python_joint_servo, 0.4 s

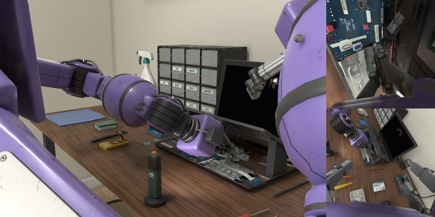R joints 42 68 37 117 -81 81 -38, 572 -287 1036, 57 63 -52, 82 -45 34, 128. L joints 102 47 -77 107 16 -72 14, 727 -42 786, 82 -14 -56, 57 20 80, 0. Torso joints 280. Camera 120 -563 1104, 57 79 -23, 81 -59 -1
right.servo_j([0.728, 1.185, 0.646, 2.044, -1.410, 1.414, -0.667])
right.gripper.move(0.128)
left.servo_j([1.779, 0.826, -1.352, 1.861, 0.282, -1.260, 0.250])
left.gripper.move(0.000)
torso.move(0.280)

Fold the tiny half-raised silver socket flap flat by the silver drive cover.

right.servo_j([0.728, 1.185, 0.645, 2.043, -1.410, 1.414, -0.667])
left.servo_j([1.792, 0.819, -1.341, 1.878, 0.299, -1.286, 0.246])
